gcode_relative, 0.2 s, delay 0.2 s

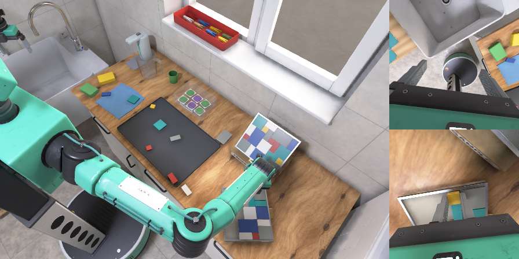R 411 -740 38, 0 0 -100, 51 -86 0, 25. L 348 506 304, 0 0 -100, 59 -80 0, 110. Base. Camera -38 -731 1065, 48 29 -83, 52 -85 0

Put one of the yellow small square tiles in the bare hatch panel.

T1 G91 G1 X0.0 Y-0.5 Z0.1 A0.0 B0.0 C0.0 S19.6
